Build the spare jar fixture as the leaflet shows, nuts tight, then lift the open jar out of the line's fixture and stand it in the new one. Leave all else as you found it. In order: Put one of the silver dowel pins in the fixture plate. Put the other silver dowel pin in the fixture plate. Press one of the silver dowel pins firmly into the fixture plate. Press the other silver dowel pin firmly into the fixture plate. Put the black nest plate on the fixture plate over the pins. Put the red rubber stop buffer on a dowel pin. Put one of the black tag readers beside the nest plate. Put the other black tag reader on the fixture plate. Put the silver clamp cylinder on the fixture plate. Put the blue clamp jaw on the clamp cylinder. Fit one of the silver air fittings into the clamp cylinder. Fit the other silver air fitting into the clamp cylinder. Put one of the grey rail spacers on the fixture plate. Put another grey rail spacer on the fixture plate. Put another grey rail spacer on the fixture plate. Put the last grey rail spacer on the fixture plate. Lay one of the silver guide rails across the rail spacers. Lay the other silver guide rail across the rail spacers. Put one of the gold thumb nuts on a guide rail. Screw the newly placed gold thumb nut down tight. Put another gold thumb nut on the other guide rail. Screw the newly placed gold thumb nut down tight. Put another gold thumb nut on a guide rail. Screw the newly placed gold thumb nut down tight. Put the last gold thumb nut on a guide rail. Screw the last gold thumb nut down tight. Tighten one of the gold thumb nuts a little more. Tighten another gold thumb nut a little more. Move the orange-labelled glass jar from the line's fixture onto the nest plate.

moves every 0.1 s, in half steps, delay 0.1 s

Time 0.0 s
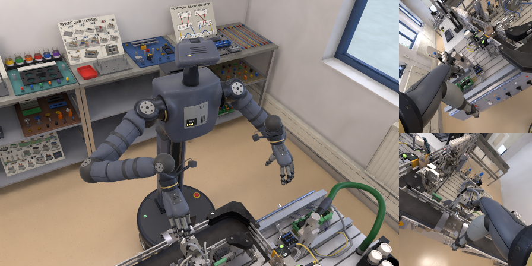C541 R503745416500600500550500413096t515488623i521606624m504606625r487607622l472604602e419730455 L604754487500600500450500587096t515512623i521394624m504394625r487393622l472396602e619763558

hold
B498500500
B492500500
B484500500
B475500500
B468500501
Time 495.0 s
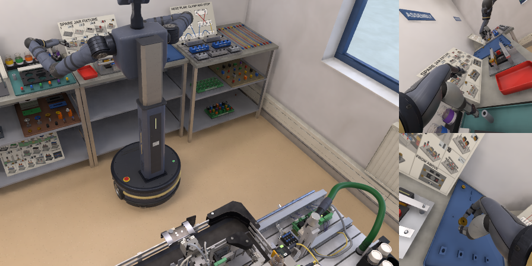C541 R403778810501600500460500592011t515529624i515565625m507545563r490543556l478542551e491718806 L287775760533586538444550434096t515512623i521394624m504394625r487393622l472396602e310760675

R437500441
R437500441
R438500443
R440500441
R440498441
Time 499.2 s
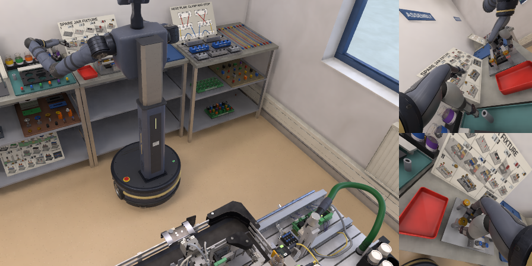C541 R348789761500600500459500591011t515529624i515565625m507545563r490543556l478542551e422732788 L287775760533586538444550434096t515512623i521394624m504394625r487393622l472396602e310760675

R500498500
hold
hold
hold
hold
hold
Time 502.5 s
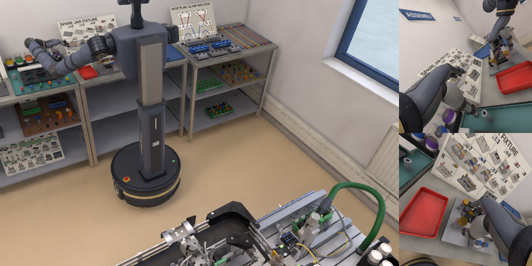C541 R348788761500600500459500591011t500529625i529564626m507545569r490542562l479541555e422732789 L287775760533586538444550434096t515512623i521394624m504394625r487393622l472396602e310760675

Rt503510499i499491498
Rt508511499i494490497
Rt509506500
Ri495493498
Rt509505500i495493498
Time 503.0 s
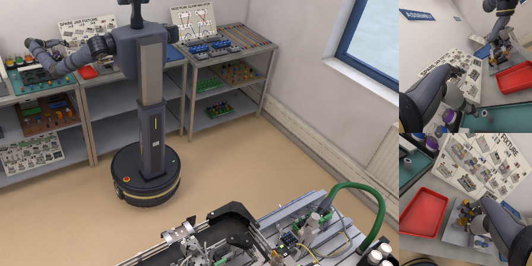C541 R348788761500600500459500591002t502535624i528560625m507545569r490542562l479541555e422732789 L287775760533586538444550434096t515512623i521394624m504394625r487393622l472396602e310760675

Rt509505499i494494498
Rt510505498i494493497
Rt511506498i494493497
Rt511507498i494492497
Rt510508497i494492497
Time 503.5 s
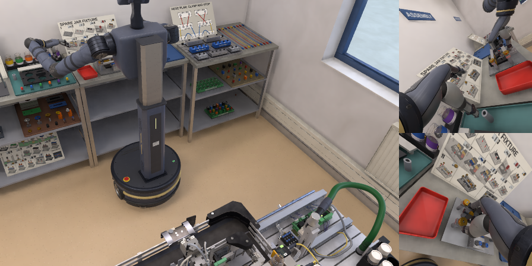C541 R348788761500600500459500591009t509531625i521564626m507545569r490542562l479541555e422732789 L287775760533586538444550434096t515512623i521394624m504394625r487393622l472396602e310760675

Rt509509497
Rt503499500i496500500
Rt501497500i498503500
Rt500495500i499504500
Rt498496500i503503500
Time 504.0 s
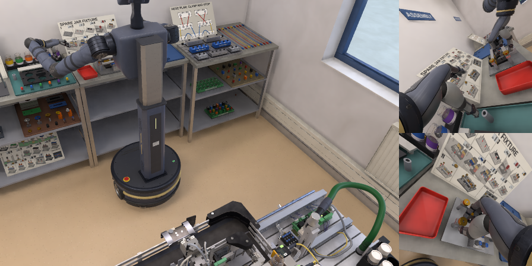C541 R348788761500600500459500591014t514527625i515567626m507545569r490542562l479541555e422732789 L287775760533586538444550434096t515512623i521394624m504394625r487393622l472396602e310760675

Rt492499500i508500500
Rt487504500i513496500
Rt486507500i514493500
Rt491508499i508493499
Rt499509500i501492499
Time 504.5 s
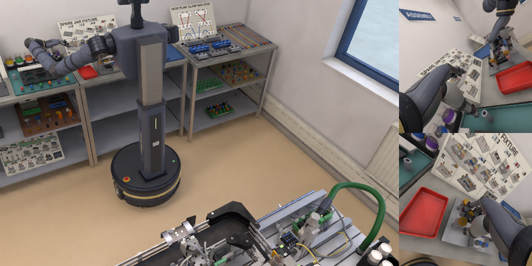C541 R348788761500600500459500591008t499531625i531563626m507545569r490542562l479541555e422732789 L287775760533586538444550434096t515512623i521394624m504394625r487393622l472396602e310760675

Rt506511499i495490498
Rt509510499i494490498
Rt509506499i495493498
Rt509504500
Rt509504499i495493497
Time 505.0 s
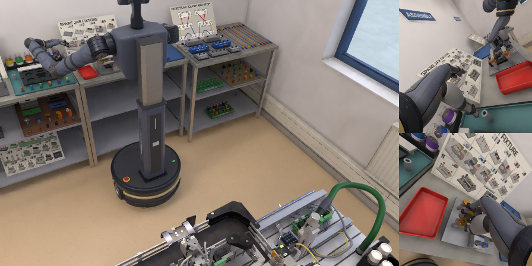C541 R348788761500600500459500591002t502535624i527560626m507545569r490542562l479541555e422732789 L287775760533586538444550434096t515512623i521394624m504394625r487393622l472396602e310760675

Rt510504499i494493497
Rt510505498i493493497
Rt511506498i494493497
Rt510507498i494492497
Rt509508497i495491497
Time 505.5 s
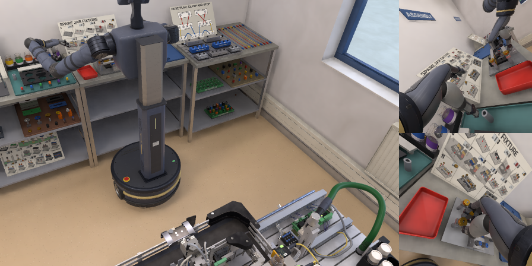C541 R348788761500600500459500591009t510531625i520564626m507545569r490542562l479541555e422732789 L287775760533586538444550434096t515512623i521394624m504394625r487393622l472396602e310760675

Rt508509497
Rt502498500i498501500
Rt501495500i500504500
Rt499495500i501504500
R500500500t494497500i505502500
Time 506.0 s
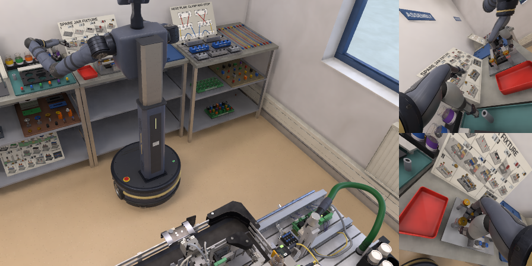C541 R348788761500600500459500591015t514526624i516568626m507545569r490542562l479541555e422732789 L287775760533586538444550434096t515512623i521394624m504394625r487393622l472396602e310760675

Rt488502500i511498500
Rt485506500i514494500
Rt489508500i511492500
Rt496509500i504492499
Rt504510499i497491498
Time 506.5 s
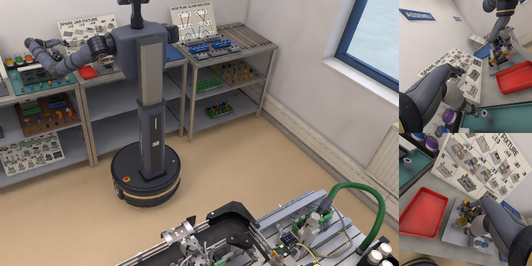C541 R348789761500600500459500591006t498532625i531561626m507545569r490542562l479541555e422732789 L287775760533586538444550434096t515512623i521394624m504394625r487393622l472396602e310760675

Rt508511499i494490497
Rt509506500i495492498
Ri495493498
Rt509504500i495494498
Rt509504498i494494497
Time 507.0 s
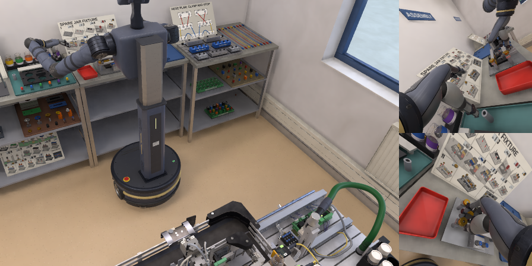C541 R348788761500600500459500591003t502535625i527560626m507545569r490542562l479541555e422732789 L287775760533586538444550434096t515512623i521394624m504394625r487393622l472396602e310760675

Rt510505498i494494497
Rt511506498i494493497
Rt510507498i494492497
Rt510508497i495492497
Ri496491497
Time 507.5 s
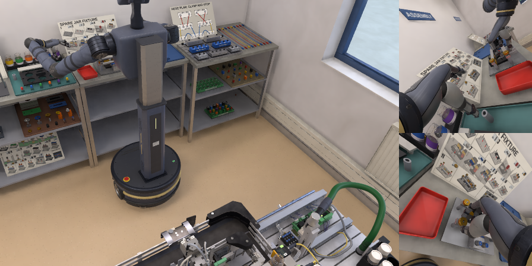C541 R348789761500600500459500591009t511530625i518564626m507545569r490542562l479541555e422732789 L287775760533586538444550434096t515512623i521394624m504394625r487393622l472396602e310760675

Rt503499500i497501500
Rt501496500i498504500
Rt501495500i500505500
Rt497496500i503503500
Rt491500500i509500500
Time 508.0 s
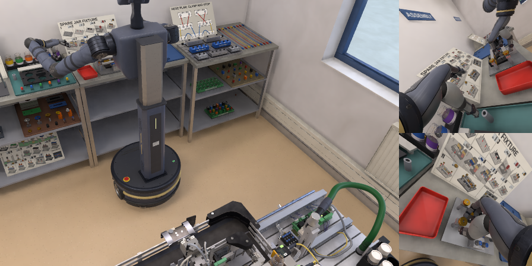C541 R348789761500600500459500591017t514525624i516569626m507545569r490542562l479541555e422732789 L287775760533586538444550434096t515512623i521394624m504394625r487393622l472396602e310760675

Rt485505500i513495500
Rt486508500i513493500
Rt493508500i507492500
Rt502509500i500491499
Rt508511499i495489498
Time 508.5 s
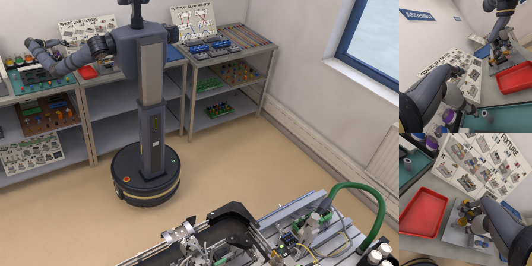C541 R348789761500600500459500591004t499534625i530560626m507545569r490542562l479541555e422732789 L287775760533586538444550434096t515512623i521394624m504394625r487393622l472396602e310760675

Rt508510499i494490497
Rt508506500i495493498
Rt509504499i495494497
Rt510504499i495494497
Rt510505498i494494497
Rt511505498i494493497
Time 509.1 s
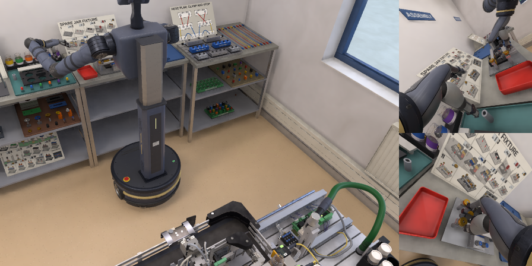C541 R348789761500600500459500591004t504534625i526561626m507545569r490542562l479541555e422732789 L287775760533586538444550434096t515512623i521394624m504394625r487393622l472396602e310760675

Rt510506498i493493497
Rt510508497i494492497
Rt509509497i495491497
hold
Rt502497500i498502500
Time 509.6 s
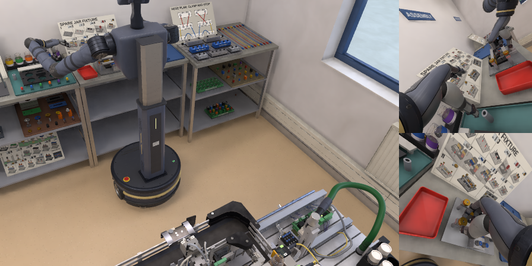C541 R348789761500600500459500591010t514530624i516564625m507545569r490542562l479541555e422732789 L287775760533586538444550434096t515512623i521394624m504394625r487393622l472396602e310760675

Rt500495500i499505500
Rt498495500i501505500
Rt493498500i507502500
Rt487503500i512497500
Rt485507500i514493500
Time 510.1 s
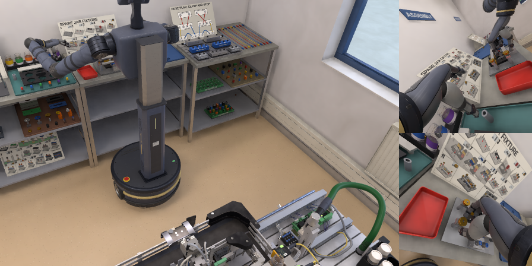C541 R348789761500600500459500591017t510525624i519569626m507545569r490542562l479541555e422732789 L287775760533586538444550434096t515512623i521394624m504394625r487393622l472396602e310760675

Rt490508500i510492500
Rt498509500i503492499
Rt506510499i497490498
Rt509511499i494489497
Rt509506499i495493498
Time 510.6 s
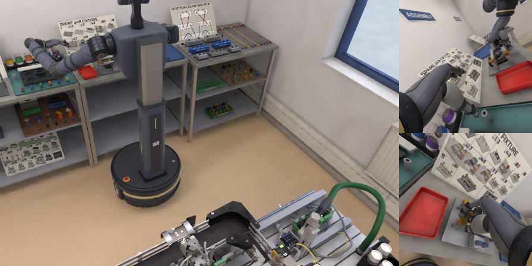C541 R348789761500600500459500591001t500536624i530559625m507545569r490542562l479541555e422732789 L287775760533586538444550434096t515512623i521394624m504394625r487393622l472396602e310760675

Rt509504500i495494498
Ri494494498
Rt510505499i494494497
Rt510505498i493494497
Rt511506498i494493497
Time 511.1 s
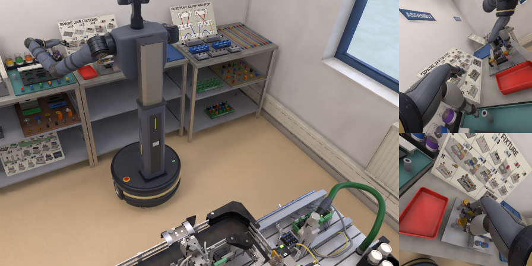C541 R348788761500600500459500591006t505533625i525562626m507545569r490542562l479541555e422732789 L287775760533586538444550434096t515512623i521394624m504394625r487393622l472396602e310760675

Rt511507497i494492497
Ri495491497
Rt508509497
Rt502499500i497501500
Rt501496500i499504500
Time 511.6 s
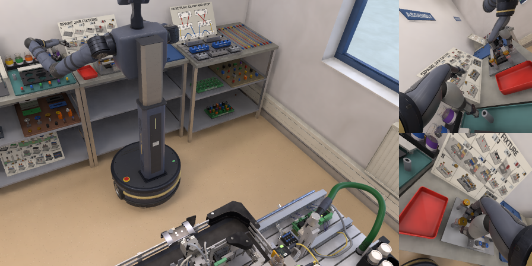C541 R348789762500600500459500591010t514529624i515564625m507545569r490542562l479541555e422732789 L287775760533586538444550434096t515512623i521394624m504394625r487393622l472396602e310760675

Rt500495500i500505500
Rt496497500i505503500
R500500500t489501500i510499500
Rt485506500i514495500
Rt487508500i512493500
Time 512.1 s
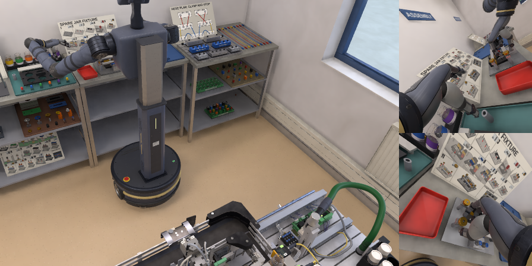C541 R348789761500600500459500591016t507526625i522568626m507545569r490542562l479541555e422732789 L287775760533586538444550434096t515512623i521394624m504394625r487393622l472396602e310760675

Rt495509500i506492500
Rt503510499i498491498
Rt508511499i494489498
Rt509506500
Rt509505500
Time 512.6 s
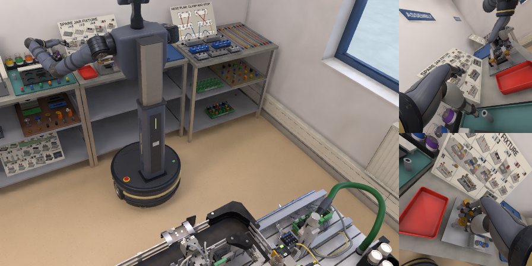C541 R348789761500600500459500591001t500536624i529559626m507545569r490542562l479541555e422732789 L287775760533586538444550434096t515512623i521394624m504394625r487393622l472396602e310760675

Rt509504499i495494497
Rt509505499i494494497
Rt510505498i493494497
Rt510506498i493493497
Rt511507498i494493497
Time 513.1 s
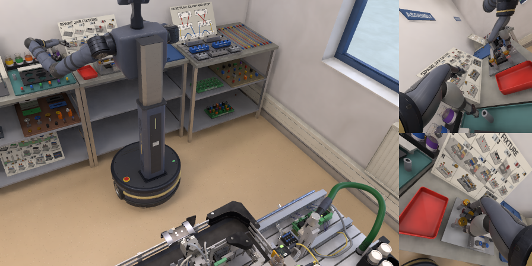C541 R348789761500600500459500591007t505532625i523562626m507545569r490542562l479541555e422732789 L287775760533586538444550434096t515512623i521394624m504394625r487393622l472396602e310760675

Rt510508497i495492497
Rt509509497i497491497
Rt504499500i497500500
Rt502497500i498503500
Rt501495500i499505500
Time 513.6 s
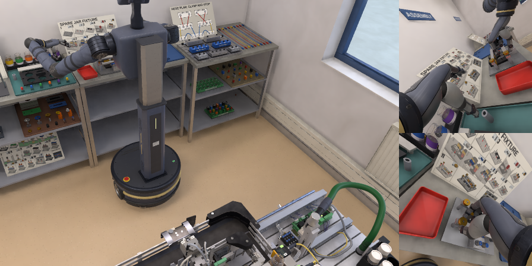C541 R348789761500600500459500591012t514529625i516565626m507545569r490542562l479541555e422732789 L287775760533586538444550434096t515512623i521394624m504394625r487393622l472396602e310760675

Rt498496500i502503500
Rt492499500i508501500
Rt486504500i513496500
Rt485508500i513493500
Rt491509499i508492499
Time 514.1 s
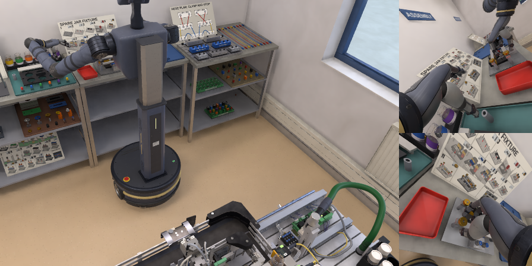C541 R348789761500600500459500591014t504527625i525567626m507545569r490542562l479541555e422732789 L287775760533586538444550434096t515512623i521394624m504394625r487393622l472396602e310760675

Rt500509500i501491499
Rt507510499i496490498
Rt509510499i494490498
Rt509506500i495493498
Rt509505500i495494498
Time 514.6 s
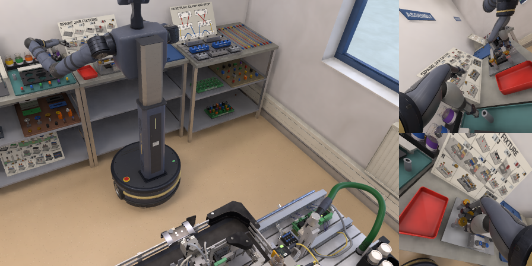C541 R348789761500600500459500591001t501536624i528559626m507545569r490542562l479541555e422732789 L287775760533586538444550434096t515512623i521394624m504394625r487393622l472396602e310760675

Rt510504499i495494497
Rt510505498i494494497
Rt511505498i494493497
Rt511506498i493493497
Rt511508498i494492497
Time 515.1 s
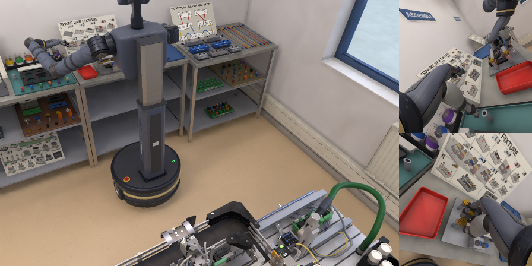C541 R348789761500600500459500591008t507531625i523563626m507545569r490542562l479541555e422732789 L287775760533586538444550434096t515512623i521394624m504394625r487393622l472396602e310760675

Rt509509497i495491497
Rt507510497
Rt502498500i498502500
Rt501495500i499505500
Rt500495500i501505500
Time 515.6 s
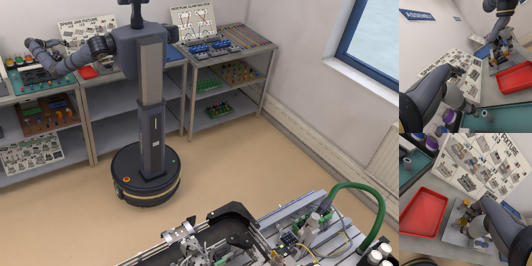C541 R348789761500600500459500591012t514529625i515566626m507545569r490542562l479541555e422732789 L287775760533586538444550434096t515512623i521394624m504394625r487393622l472396602e310760675

Rt495497500i506502500
Rt488502500i511498500
Rt485506500i514494500
Rt488509500i510492500
Rt496509499i504492499
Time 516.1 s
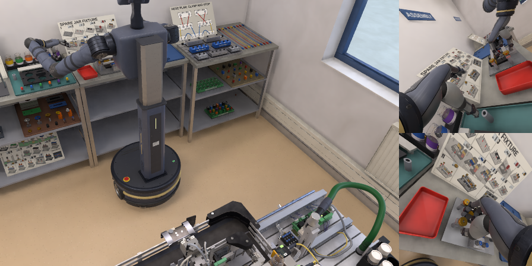C541 R348789761500600500459500591012t501528625i528566626m507545569r490542562l479541555e422732789 L287775760533586538444550434096t515512623i521394624m504394625r487393622l472396602e310760675

Rt504510499i497490498
Rt508511499i494489497
Rt509506500i495492498
Rt509505500i495493498
Ri495494498
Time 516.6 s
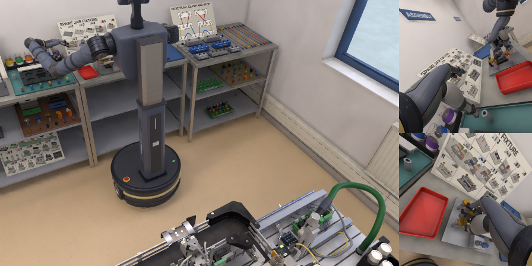C541 R348789761500600500459500591002t501536624i528559626m507545569r490542562l479541555e422732789 L287775760533586538444550434096t515512623i521394624m504394625r487393622l472396602e310760675

Rt510504499i494494497
Rt511505498i494494497
Rt512505498i494493497
Rt511507498i494492497
Rt510508497i495491497
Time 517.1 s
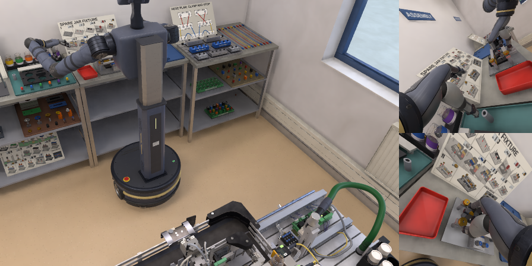C541 R348789761500600500459500591009t509530625i520564626m507545569r490542562l479541555e422732789 L287775760533586538444550434096t515512623i521394624m504394625r487393622l472396602e310760675

Rt508509497i496491497
Rt503499500i497501500
Rt502496500i499503500
Rt501495500i500505500
Rt497497500i503503500
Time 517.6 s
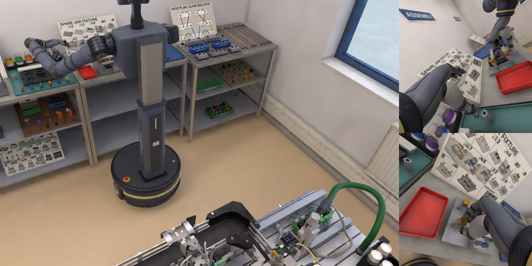C541 R348789761500600500459500591015t514527624i515567626m507545569r490542562l479541555e422732789 L287775760533586538444550434096t515512623i521394624m504394625r487393622l472396602e310760675

Rt491500500i509500500
Rt486505500i514495500
Rt486508500i513493500
Rt493508500i507492500
Rt501509500i499491499
